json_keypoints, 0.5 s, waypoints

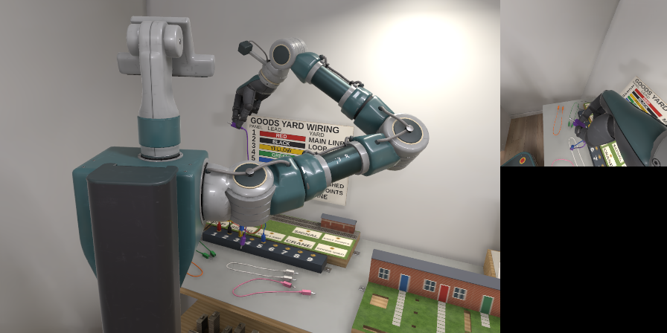R 378 -118 481, -17 30 -94, 87 48 0, 1, tips 16 35 124, 16 56 125, 6 45 63, -10 43 56, -22 42 51. Camera -616 -199 675, 95 4 -30, 5 -100 2
{"arm": {"points": [398.1, -153.4, 594.0, 368.5, -122.6, 481.3, 387.0, -112.4, 481.3], "thumb": [16.0, 34.6, 124.2], "index": [16.0, 56.4, 125.2], "middle": [6.4, 45.1, 62.8], "ring": [-10.0, 43.2, 55.6], "little": [-21.9, 41.9, 50.6]}}

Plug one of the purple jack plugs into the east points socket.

{"arm": {"points": [395.1, -152.8, 606.1, 366.1, -120.7, 493.7, 383.7, -110.9, 493.8], "thumb": [16.9, 47.7, 119.7], "index": [18.5, 43.0, 119.9], "middle": [6.3, 45.1, 62.7], "ring": [-10.2, 43.5, 55.4], "little": [-21.5, 41.9, 50.6]}}
